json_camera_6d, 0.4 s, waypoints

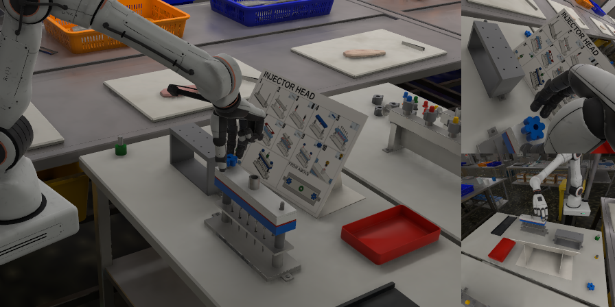R -4 7 1639, -3 89 46, 38 -42 83, 58, tips 21 27 177, 34 106 179, 9 106 178, -14 57 93, -30 55 84. Base. Camera 1811, 4 -89 -46
{"arm": {"position": [-0.004, 0.007, 1.639], "rotation": [-0.926, -0.193, 0.323, 0.375, -0.415, 0.829], "gripper": 0.058, "thumb": [0.021, 0.027, 0.177], "index": [0.034, 0.106, 0.179], "middle": [0.009, 0.106, 0.178], "ring": [-0.014, 0.057, 0.093], "little": [-0.030, 0.055, 0.084]}, "base": [0.000, 0.000, 0.000]}

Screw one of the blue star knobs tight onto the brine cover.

{"arm": {"position": [-0.004, 0.008, 1.641], "rotation": [-0.998, -0.012, -0.066, -0.053, -0.462, 0.885], "gripper": 0.058, "thumb": [0.021, 0.026, 0.177], "index": [0.034, 0.106, 0.178], "middle": [0.009, 0.105, 0.178], "ring": [-0.014, 0.057, 0.094], "little": [-0.030, 0.056, 0.084]}, "base": [0.000, 0.000, 0.000]}
